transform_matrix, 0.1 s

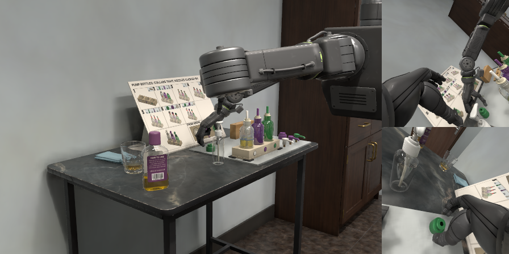R 588 30 40, -1 0 -100, 50 87 0, 48, tips 13 9 104, 20 69 105, 5 69 105, -8 34 56, -18 33 50. L 476 136 220, 47 -43 -77, -57 51 -64, 80, tips 13 7 104, 18 -86 105, 3 -85 106, -11 -86 103, -24 -86 87. Base. Camera -310 1153 397, 65 -73 -20, -75 -66 -1
right matrix: -0.866 0.501 -0.007 0.588 0.501 0.866 -0.001 0.030 0.005 -0.005 -1.000 0.040; gripper: 0.048; thumb: 0.013 0.009 0.104; index: 0.020 0.069 0.105; middle: 0.005 0.069 0.105; ring: -0.008 0.034 0.056; little: -0.018 0.033 0.050
left matrix: -0.668 -0.573 0.475 0.476 -0.744 0.511 -0.431 0.136 0.004 -0.641 -0.768 0.220; gripper: 0.080; thumb: 0.013 0.007 0.104; index: 0.018 -0.086 0.105; middle: 0.003 -0.085 0.106; ring: -0.011 -0.086 0.103; little: -0.024 -0.086 0.087
base: 0.000 0.000 0.000

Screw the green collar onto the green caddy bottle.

right matrix: -0.870 0.493 0.005 0.589 0.493 0.870 -0.004 0.030 -0.006 -0.001 -1.000 0.022; middle: 0.005 0.069 0.106; ring: -0.009 0.034 0.056; little: -0.017 0.033 0.050
left matrix: -0.668 -0.572 0.475 0.476 -0.744 0.511 -0.431 0.136 0.004 -0.642 -0.767 0.220; thumb: 0.013 0.007 0.105; middle: 0.004 -0.086 0.106; ring: -0.011 -0.086 0.102; little: -0.023 -0.086 0.087
